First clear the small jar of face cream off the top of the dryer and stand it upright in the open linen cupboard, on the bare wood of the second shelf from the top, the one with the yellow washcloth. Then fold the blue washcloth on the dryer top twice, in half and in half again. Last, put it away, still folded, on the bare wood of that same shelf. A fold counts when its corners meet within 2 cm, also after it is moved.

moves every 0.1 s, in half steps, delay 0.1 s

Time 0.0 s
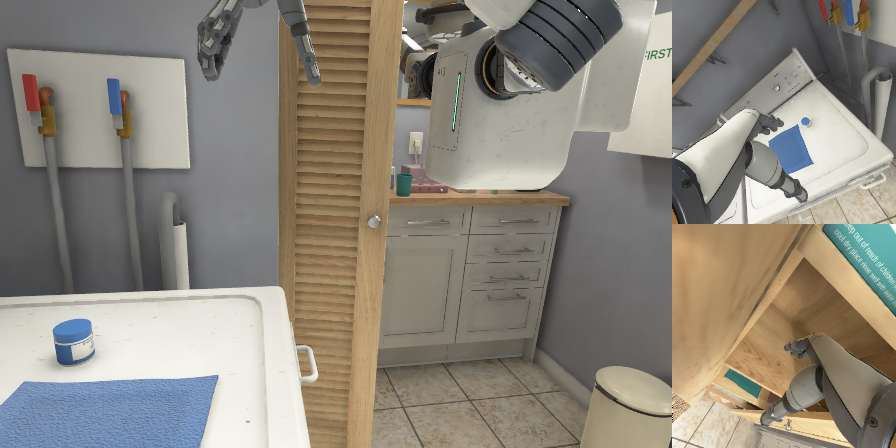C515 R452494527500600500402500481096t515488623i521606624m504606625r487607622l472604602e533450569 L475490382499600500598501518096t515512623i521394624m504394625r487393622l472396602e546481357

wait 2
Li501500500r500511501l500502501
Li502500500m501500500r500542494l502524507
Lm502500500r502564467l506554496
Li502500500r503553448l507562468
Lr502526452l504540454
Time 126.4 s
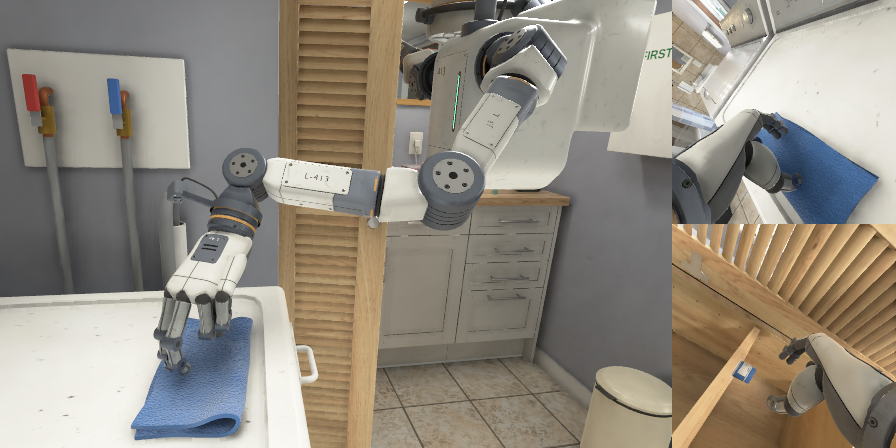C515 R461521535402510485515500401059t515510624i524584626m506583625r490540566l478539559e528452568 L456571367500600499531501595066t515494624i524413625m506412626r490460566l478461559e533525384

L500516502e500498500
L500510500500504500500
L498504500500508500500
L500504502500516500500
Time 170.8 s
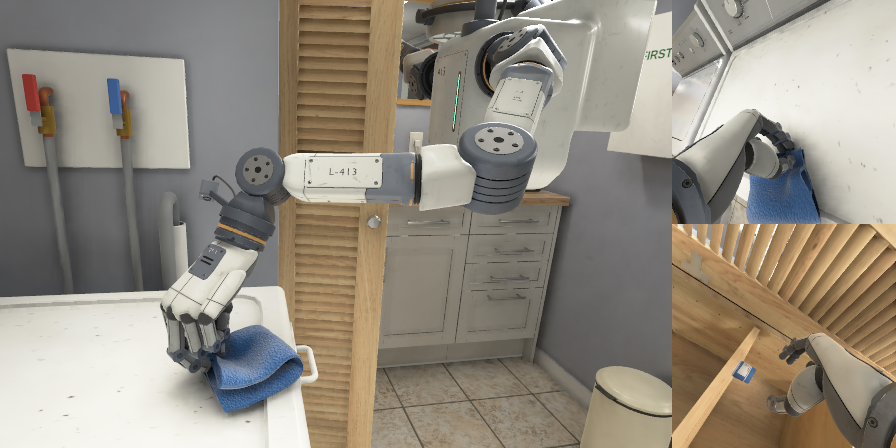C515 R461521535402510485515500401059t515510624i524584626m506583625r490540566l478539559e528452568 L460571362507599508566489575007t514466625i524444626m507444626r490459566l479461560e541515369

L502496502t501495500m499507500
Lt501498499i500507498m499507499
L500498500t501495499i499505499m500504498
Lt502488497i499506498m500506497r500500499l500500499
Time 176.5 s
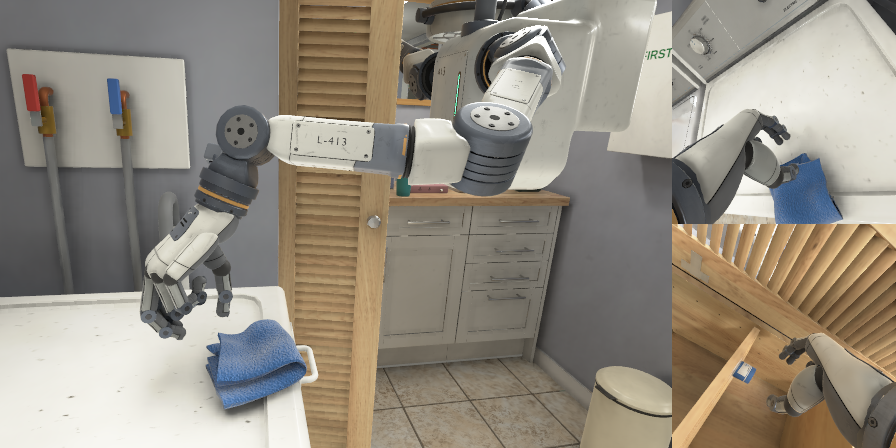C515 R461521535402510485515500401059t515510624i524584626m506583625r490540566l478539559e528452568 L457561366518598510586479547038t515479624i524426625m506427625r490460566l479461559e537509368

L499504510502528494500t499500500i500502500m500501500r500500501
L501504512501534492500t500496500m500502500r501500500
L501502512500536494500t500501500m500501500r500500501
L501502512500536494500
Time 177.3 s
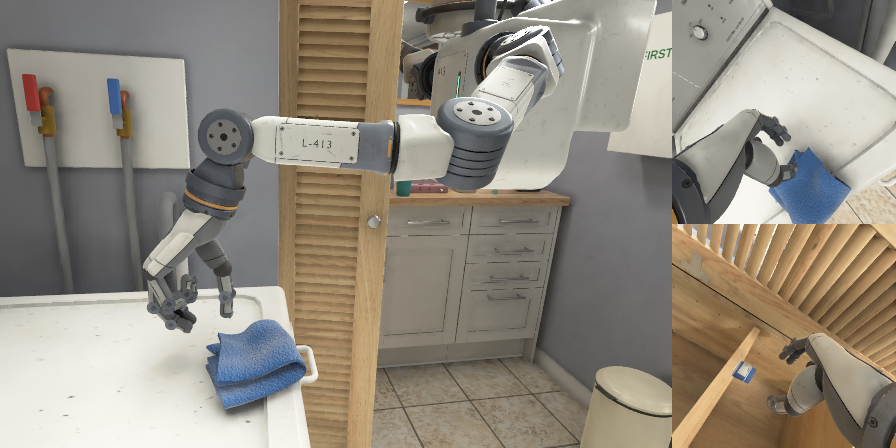C515 R461521535402510485515500401059t515510624i524584626m506583625r490540566l478539559e528452568 L457562370530595498595470503034t515478624i524429625m506429625r490460566l479461560e533508370

L501504512499536492500
L501504512499534492500
L501502512500534494500
L501502512502536494500
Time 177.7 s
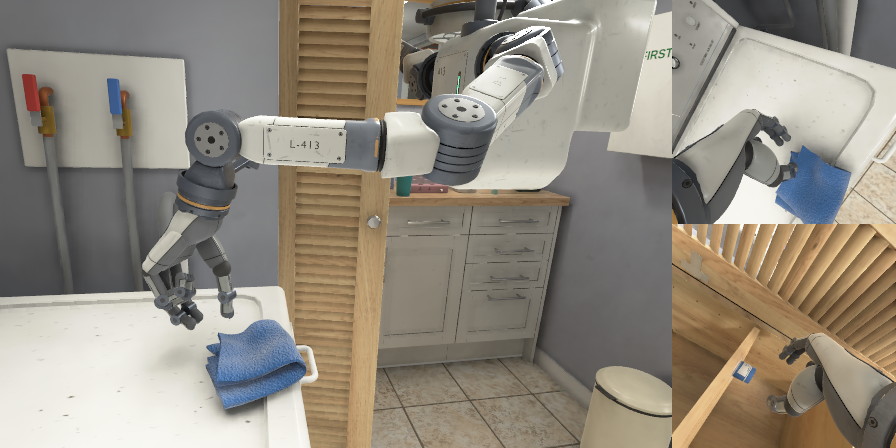C515 R461521535402510485515500401059t515510624i524584626m506583625r490540566l478539559e528452568 L458563372534593489591464478034t515478624i524429625m506428625r490460566l479461560e530507372

L501504512501536492500
L503506512499536492500
L503504512498534494500
L505506510498534494500
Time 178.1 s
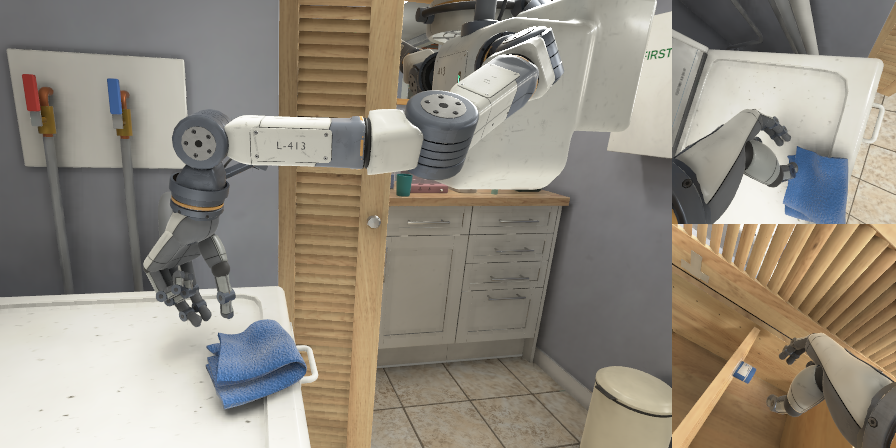C515 R461521535402510485515500401059t515510624i524584626m506583625r490540566l478539559e528452568 L458564375534591478578459452034t515478624i524429625m506428625r490460566l479461560e525506376

L509510507498534494500
L509512507496536496500
L509512507496536496500
L509510507496536496500
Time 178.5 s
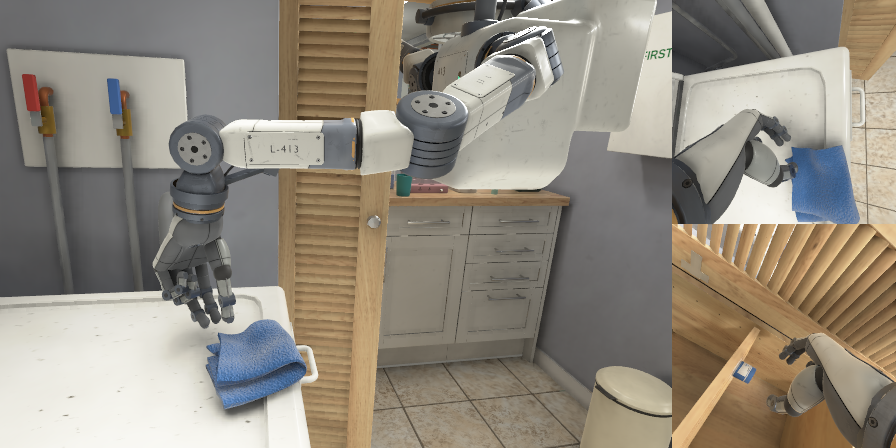C515 R461521535402510485515500401059t515510624i524584626m506583625r490540566l478539559e528452568 L460566376530589467561455435034t515478624i524429625m506428625r490460566l479461560e523507378

L509510507496534496500
L508514505498532496500
L508516503498528496500
L508518497498522498500
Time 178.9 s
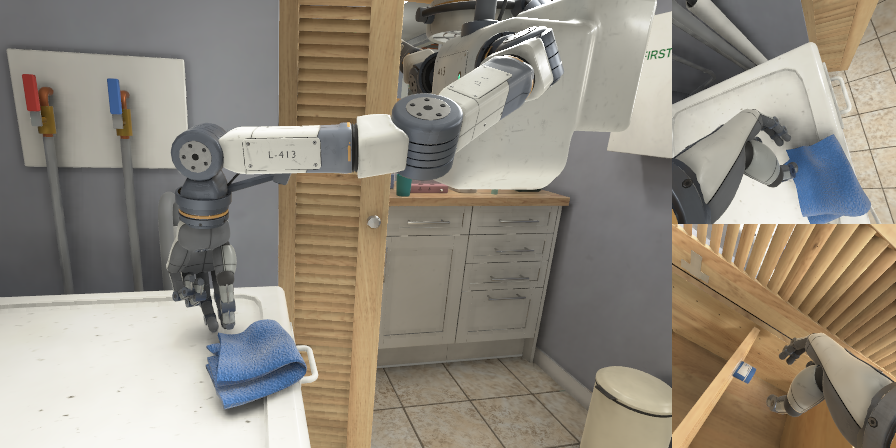C515 R461521535402510485515500401059t515510624i524584626m506583625r490540566l478539559e528452568 L461568377524588459544452424034t515478624i524429625m506428625r490460566l479461560e523507379

L507518493498518498500
L506516494498512498500
L502510498498508500500e500496498
hold
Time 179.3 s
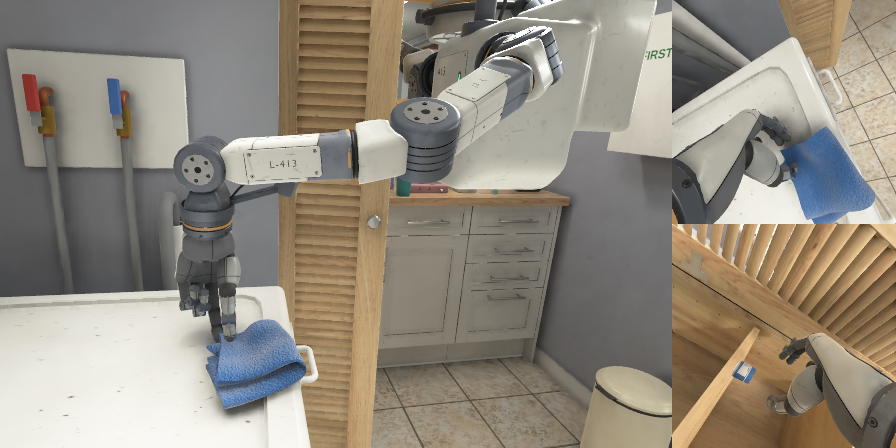C515 R461521535402510485515500401059t515510624i524584626m506583625r490540566l478539559e528452568 L462572376520587454534450420034t515478624i524429625m506428625r490460566l479461560e523508380

L500500498
hold
hold
L502502498498502498500t500495500i500504500m500505500
L504502496494504496500
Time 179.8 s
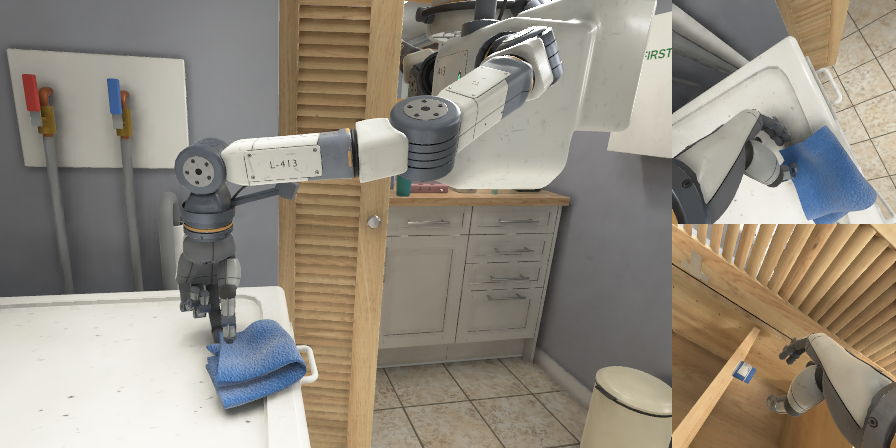C515 R461521535402510485515500401059t515510624i524584626m506583625r490540566l478539559e528452568 L462572376519587454533450420034t515478624i524429625m506428625r490460566l479461560e523508379

L504500494492504497500t500495500i500504500m500505500
L502500494492504497500t500496500i500505500m500505500
L502498494t500496500m500505500
L502496496496502498500t500496500i500505500m500505500
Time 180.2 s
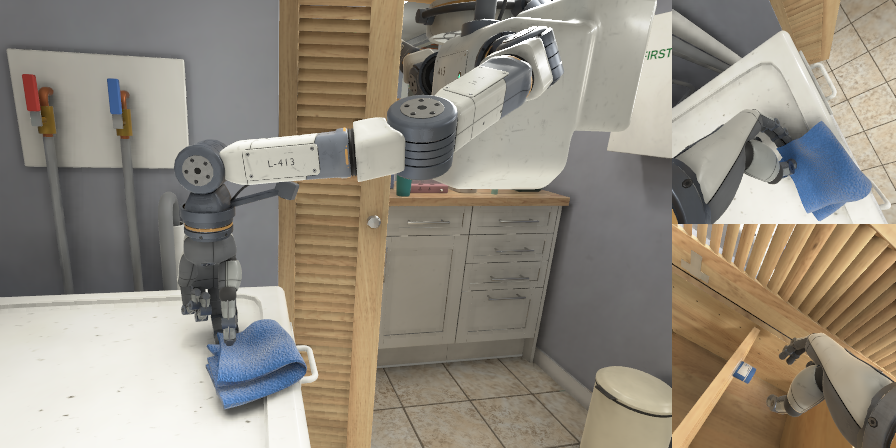C515 R461521535402510485515500401059t515510624i524584626m506583625r490540566l478539559e528452568 L463572374520583448529445422020t515471624i524435625m506436625r490460566l479461560e522507380

L502494496t500496500i500505500m500505500
L502494498t500496500i500505500m500505500
L502492498502500502500t500496500i500505500m500505500
L502492498506500502500t500496500i500505500m500505500
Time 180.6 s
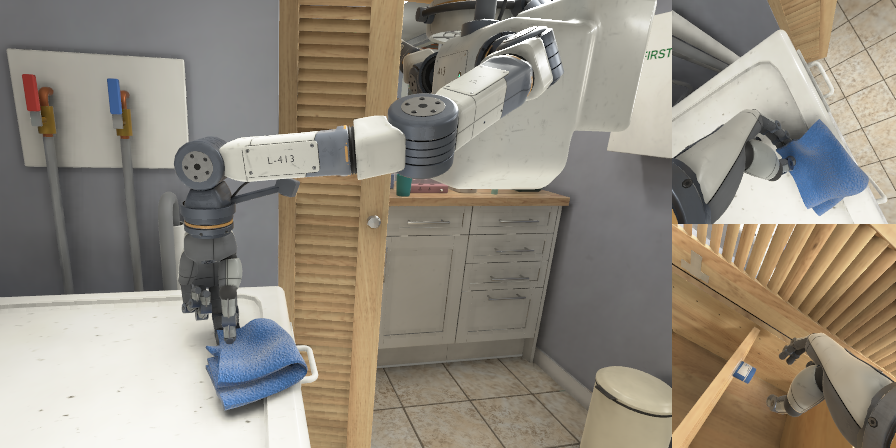C515 R461521535402510485515500401059t515510624i524584626m506583625r490540566l478539559e528452568 L463571373519583448529444422010t515466624i524441625m506442625r490460566l479461560e523507379

L502492498506500502500t500496500i500505500m500505500
L500492500506500502500t500495500i500505500m500505500
L498494502504500502500t500495500i500506500m500505500
L500496502t500495500i500506500m500506500
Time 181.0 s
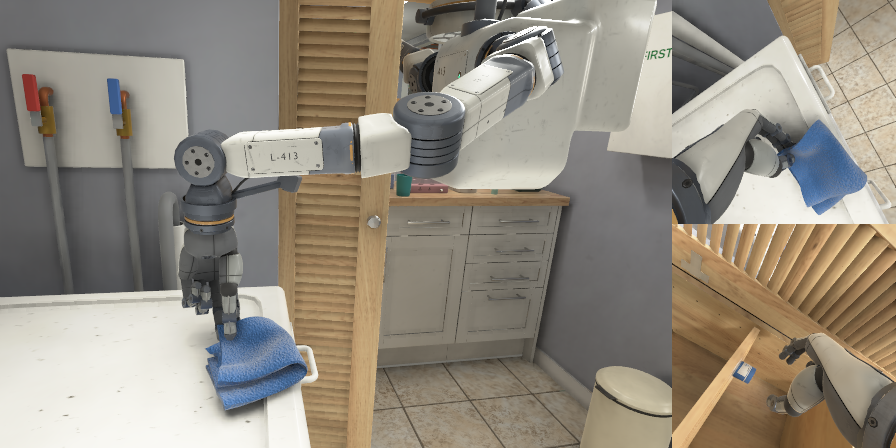C515 R461521535402510485515500401059t515510624i524584626m506583625r490540566l478539559e528452568 L463569373519585451529448420002t515463625i524445626m506447626r490460566l479461560e523507378

L500494500502498500500t500493500i500507499m500506500
L500490496500496500500t500491499i499506498
L497486490498494500500t500491498m499504498r500500499
L497482484498490498500t501486496i498506498m499507496r500500498l500500498
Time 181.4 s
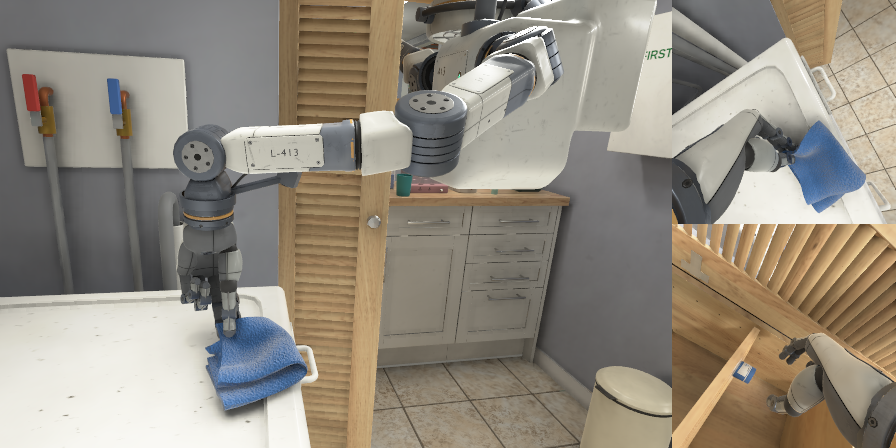C515 R461521535402510485515500401059t515510624i524584626m506583625r490540566l478539559e528452568 L463568373519585452531448421000t515463626i525449626m507449628r490460566l479461560e524506377

L494488478496484498500t501482494i497509497m499509495r500500497
L492496475496482498500r500500497l500500497
L492500473496480498500r500500497
L494502472496480498500t502482494m498509495r500500497l501500497
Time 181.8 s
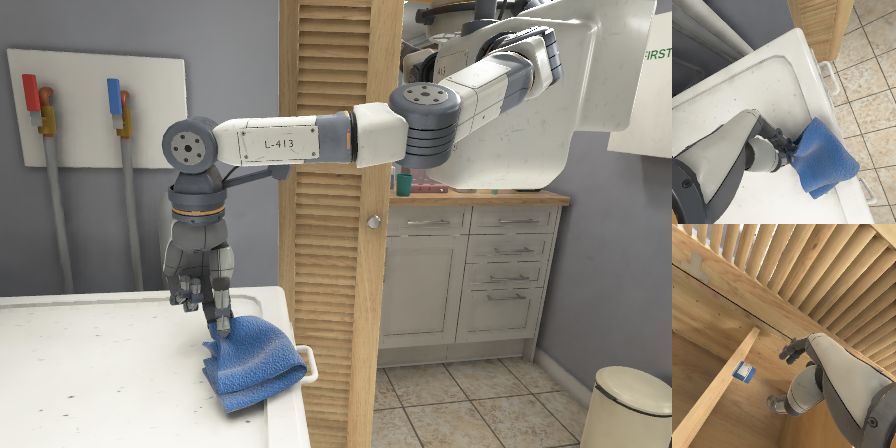C515 R461521535402510485515500401059t515510624i524584626m506583625r490540566l478539559e528452568 L462566367527584453541445427000t515462626i525450626m507450627r490460563l479461557e521503379

L494506476498482498500r500500497
L495510484498486500500r500500497l501499498
L497512492498490500500t502482494r500500497l500500498
L500514496l500500498
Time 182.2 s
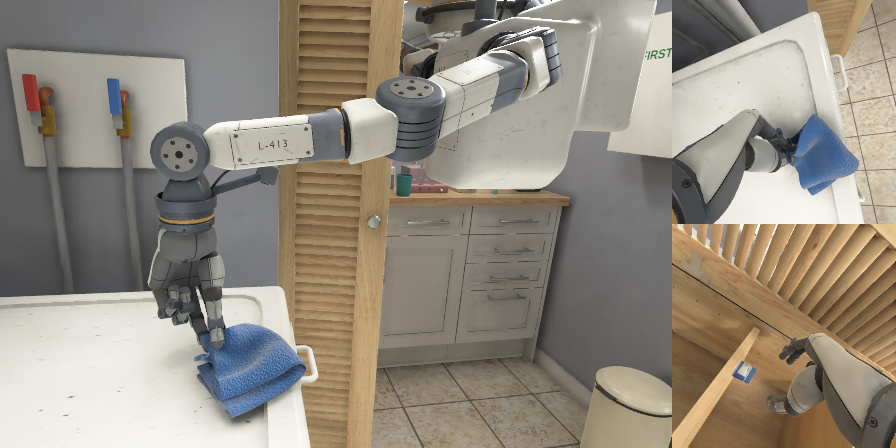C515 R461521535402510485515500401059t515510624i524584626m506583625r490540566l478539559e528452568 L462567364533583455549444433000t514462626i525450626m506450627r490460560l479460554e517502382

L500510498500498500500r500499498l500500498
hold
Lr499499499l500499499
Lr499499499l500499499
Lt502483494
L500500498t501491497i499500500m500501498r500500501l500500501
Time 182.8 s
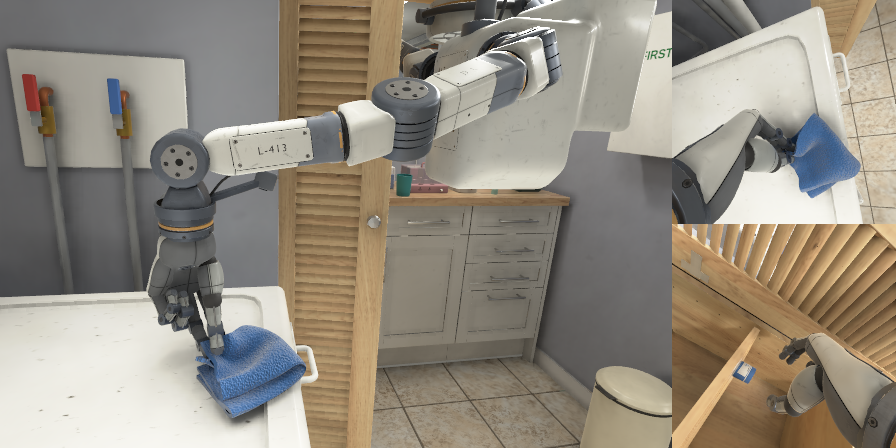C515 R461521535402510485515500401059t515510624i524584626m506583625r490540566l478539559e528452568 L461569364534583455549444433000t514462626i525450626m506450627r490459557l479459552e517502383

L500502496502498502500t501507499i501486502m501486499l501501505
L498502496502496504500t501518498i501477500m500480499r500501506l500501504
L500504496504498504500t500521499i499480499m500479499l500501503
L498504500509500507500t500516499i499484498m499484499l500500502
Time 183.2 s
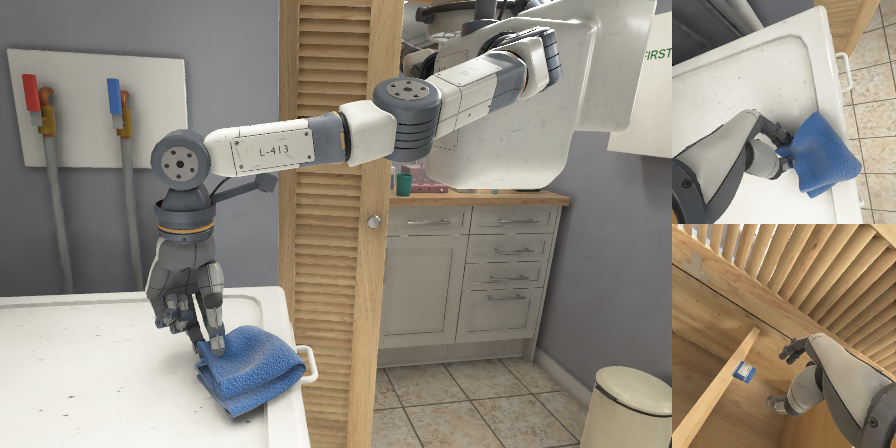C515 R461521535402510485515500401059t515510624i524584626m506583625r490540566l478539559e528452568 L461569363533584457551446433021t515471625i525436627m507435625r490460561l479460555e517502383

L498504502513500509500t500507500i498492499m500492500r500500502
L498502502515498511500t500501500i499496500r500500502l500500502
L498502502517498513500r500500502
L498502502517500515500r500500502l500500502
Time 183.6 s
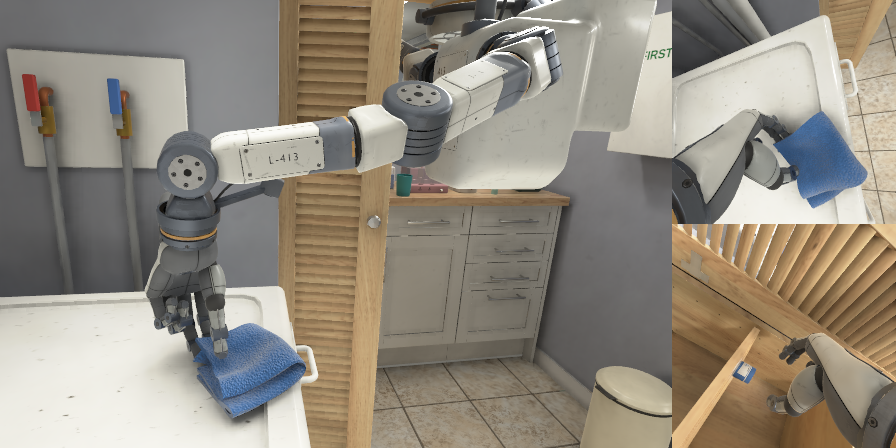C515 R461521535402510485515500401059t515510624i524584626m506583625r490540566l478539559e528452568 L461570364527590465555456429043t515482624i524424625m506424625r490460564l478460558e520504380

L498500502517500513500r500500502
L498500502515500511500l501500501
L498500504515500511500
L498500504513500511500
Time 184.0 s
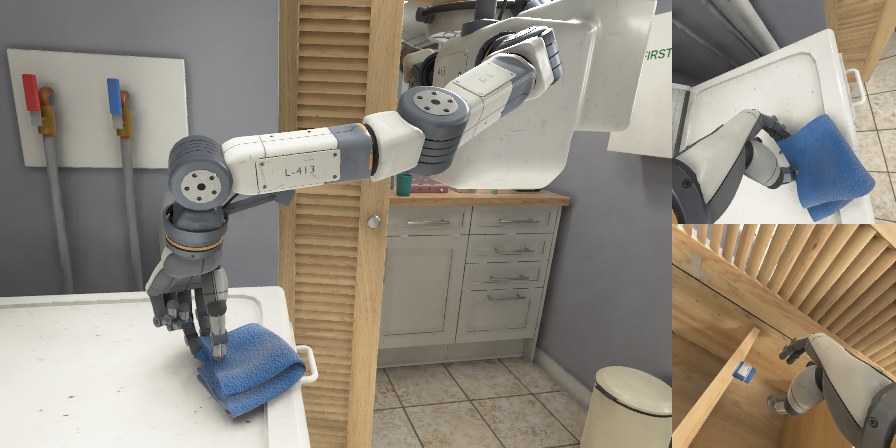C515 R461521535402510485515500401059t515510624i524584626m506583625r490540566l478539559e528452568 L460570365518596477558471424043t515482624i523424625m506424625r490460566l478460559e523505377

L496498502511500509500
L496498504508500505500
L496496506
L496488504502494502500
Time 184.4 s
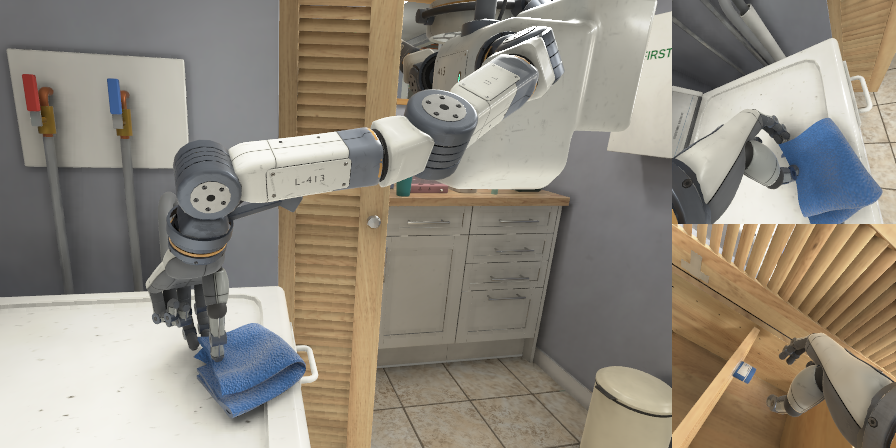C515 R461521535402510485515500401059t515510624i524584626m506583625r490540566l478539559e528452568 L459570366512598484560480422043t515482624i523424625m506424625r490460566l479460559e525506376

L496476500500486502500
L496466498500480500500
L494462500500476500500
L494464500500478500500
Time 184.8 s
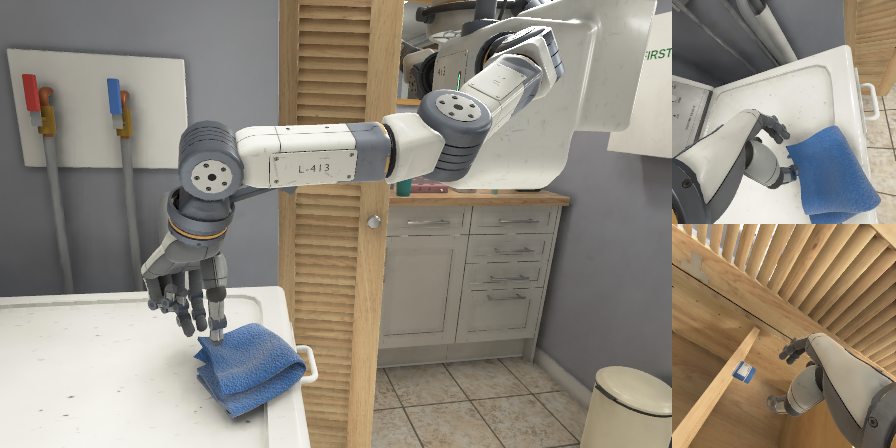C515 R461521535402510485515500401059t515510624i524584626m506583625r490540566l478539559e528452568 L458564366513598486568481430043t515482624i523424625m506424625r490460566l479460559e528506373

L496472498500482500500
L498484498500490500500
hold
hold
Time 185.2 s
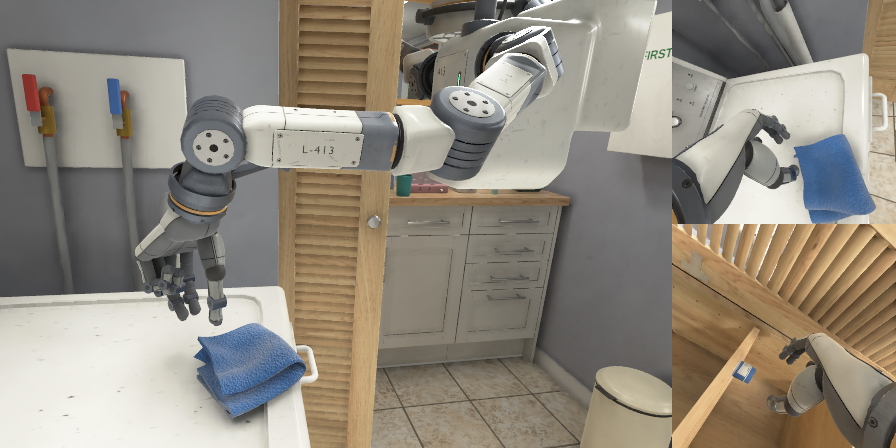C515 R461521535402510485515500401059t515510624i524584626m506583625r490540566l478539559e528452568 L457559366515598487576481438043t515482624i523424625m506424625r490460566l479460559e531506371

hold
L500500500502494500500t500508500i500493500m500493500
L502500498502488498500
L504500496500478496500
L504500494500470496500e515498487
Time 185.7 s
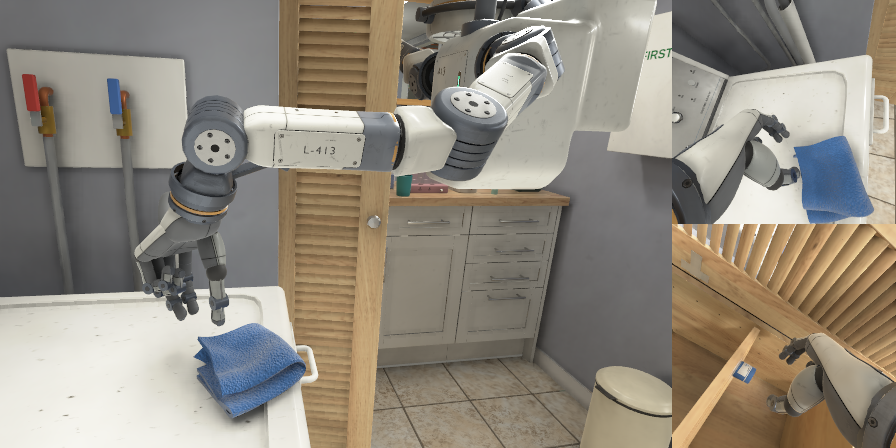C515 R461521535402510485515500401059t515510624i524584626m506583625r490540566l478539559e528452568 L458559366516598489579480442055t515488624i523418625m507418625r490460566l479460559e532506370

L505500492500466496500
L505500490500464496500
L505502492500464496500
L505502492500464496500
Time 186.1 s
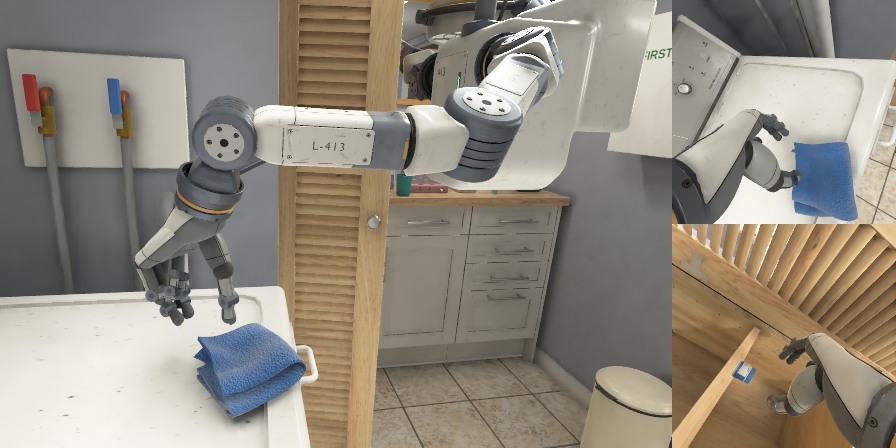C515 R461521535402510485515500401059t515510624i524584626m506583625r490540566l478539559e528452567 L459559364521598493590478462057t515489624i524417625m507417625r490460566l479460559e534506368

L505500492500462494500
L505500490500462494500
L505500492500462496500
L505500492500464496500
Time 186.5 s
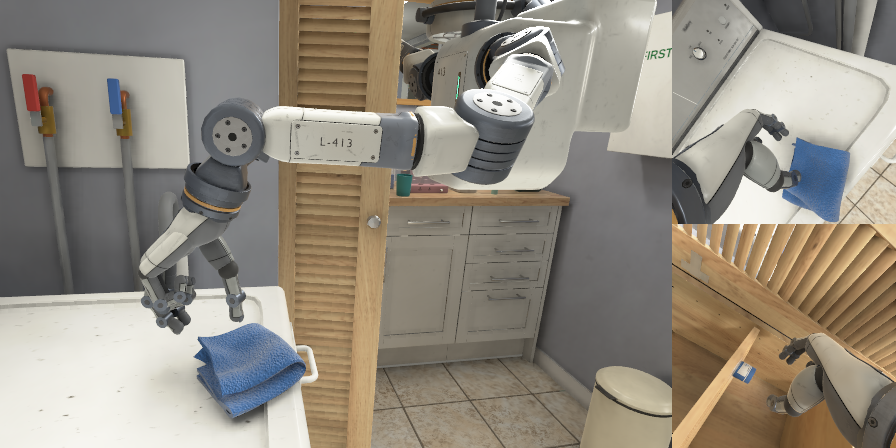C515 R461521535402510485515500401059t515510624i524584626m506583625r490540566l478539559e528452567 L460559362526597501596474492057t515489624i524417625m507417625r490460566l479460559e537506366

L505500492500464496500
L505500490500462494500
L507502489500462494500
L505500492500464496500
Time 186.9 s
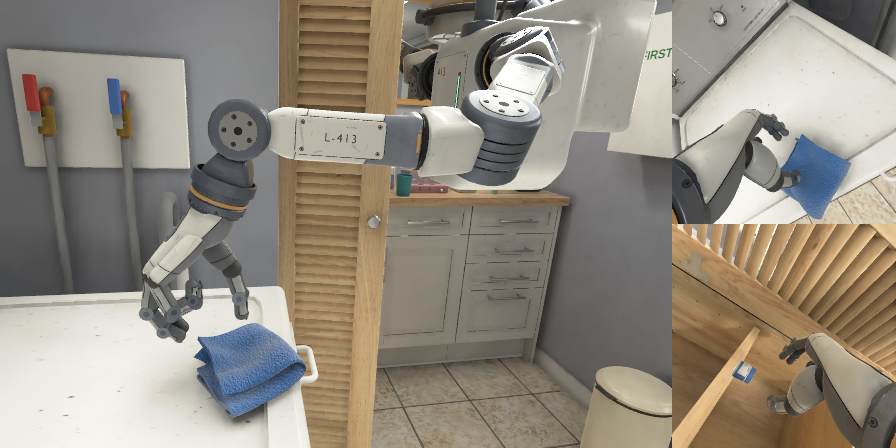C515 R461521535402510485515500401059t515510624i524584626m506583625r490540566l478539559e528452567 L461559361528596507595471515057t515489624i523417625m507417625r490460566l479460559e538506366

L507500491500464496500
L507500491500462496500
L505500492500464496500
L505500492500464494500
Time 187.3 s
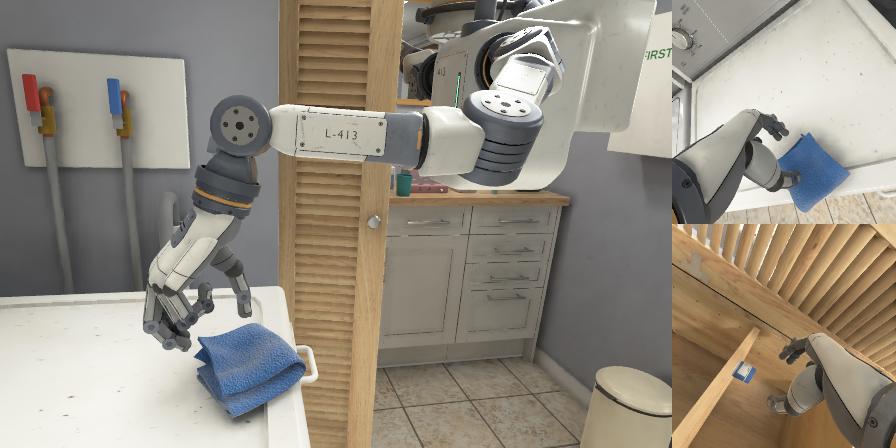C515 R461521535402510485515500401059t515510624i524584626m506583625r490540566l478539559e528452567 L463559359528595515586469541057t515489624i523417625m507417625r490460566l479460559e539506366

L507502491500462496500
L507502491500464498500
L509502491498464498500e502496498
L509504491496464498500
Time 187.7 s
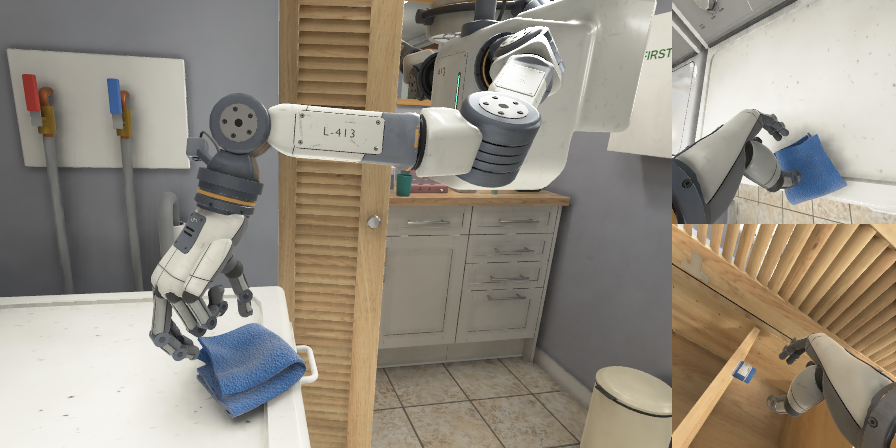C515 R461521535402510485515500401059t515510624i524584626m506583625r490540566l478539559e528452567 L464560358525594523570466563057t515489624i523417625m507417625r490460566l479460559e538506366

L511504491496462500500
L511504493498462500500
L511504491498464500500
L509504493496464500500
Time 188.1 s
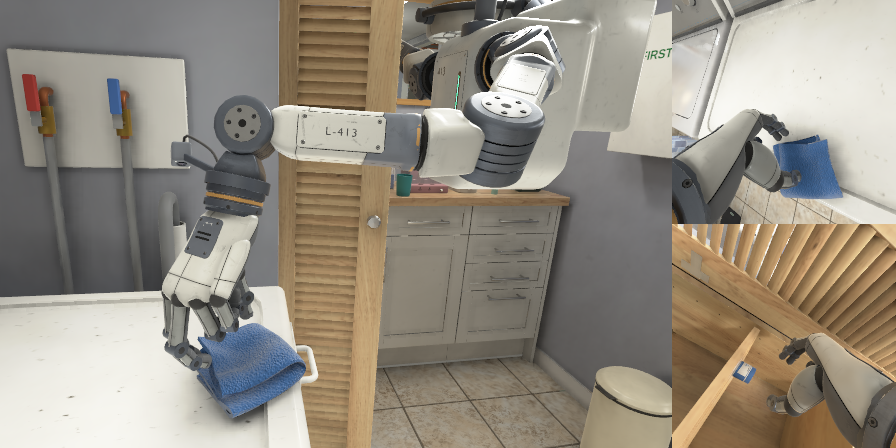C515 R461521535402510485515500401059t515510624i524584626m506583625r490540566l478539559e528452568 L466560356518595527549468581057t515489624i523417625m507417625r490460566l479460559e539507366

L509504493496464500500
L509504493496464500500
L511504493496464500500
L511504493498462500500
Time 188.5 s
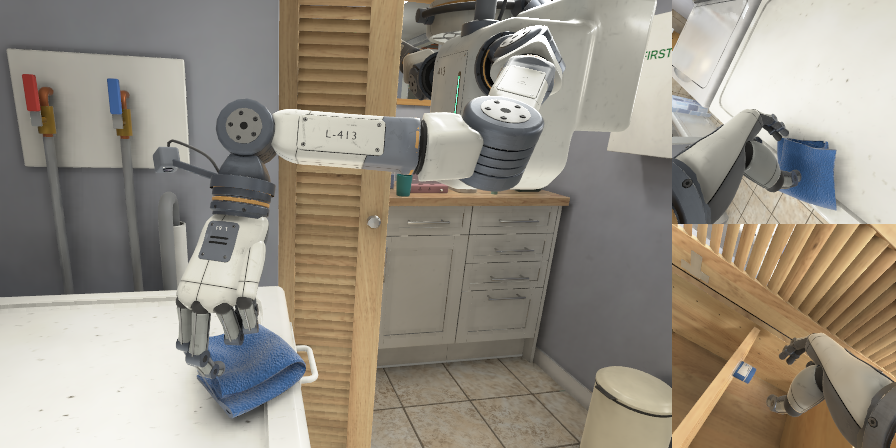C515 R461521535402510485515500401059t515510624i524584626m506583625r490540566l478539559e528452568 L468561354510595528526470592057t515489624i523417625m507417625r490460566l479460559e539508366

L511504491498462500500
L509504493496464500500
L509504493496464500500
L509504493496464500500
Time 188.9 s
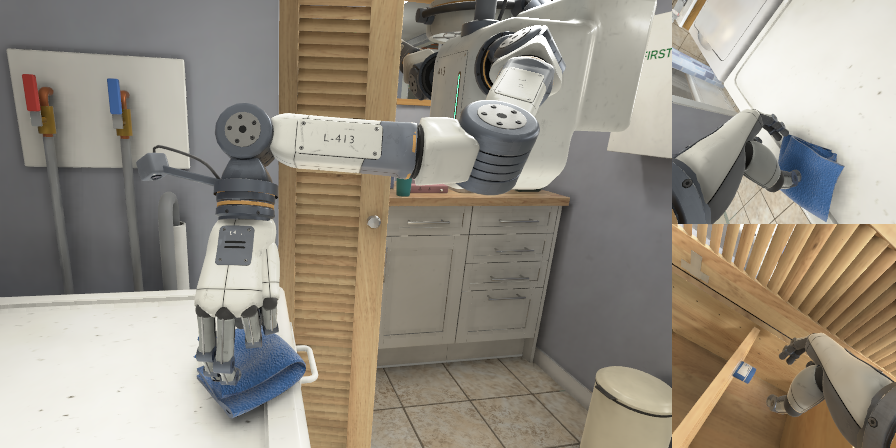C515 R461521535402510485515500401059t515510624i524584626m506583625r490540566l478539559e528452568 L470562353500596527496473596057t515489624i523417625m507417625r490460566l479460559e538509367

L511504493498462500500
L511504493498464500500
L509504493496464498500e490496505
L510506495496466498500
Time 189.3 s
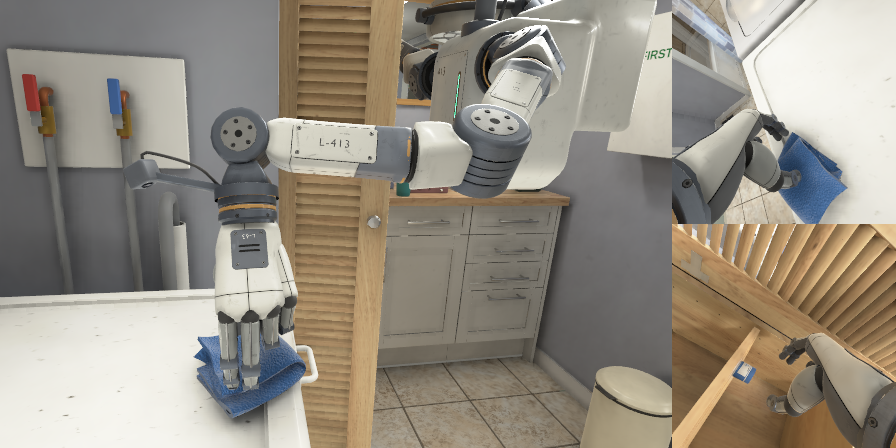C515 R461521535402510485515500401059t515510624i524584626m506583625r490540566l478539559e528452568 L472563351493597525472474593057t515489624i523417625m507417625r490460566l479460559e537510369

L508508495498472500500
L506514498498480500500
L502520500500488500500
L500524502
